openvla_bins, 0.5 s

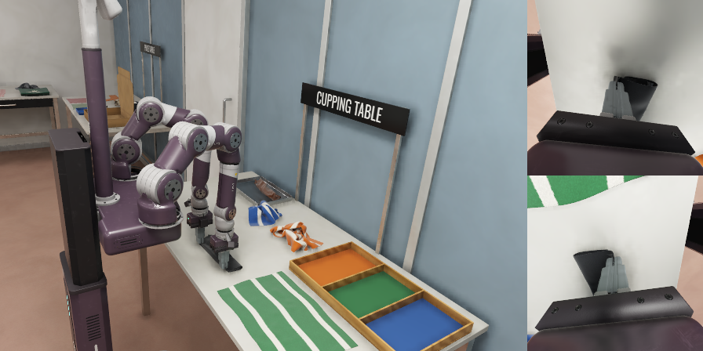R -151 334 1505, -6 93 36, -86 13 -50, 2. L -265 266 1664, -6 93 36, 85 -14 51, 1. Base. Camera 885, 6 -93 -36

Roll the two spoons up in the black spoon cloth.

125 133 129 129 128 127 46 128 132 129 128 128 128 44 128 128 128
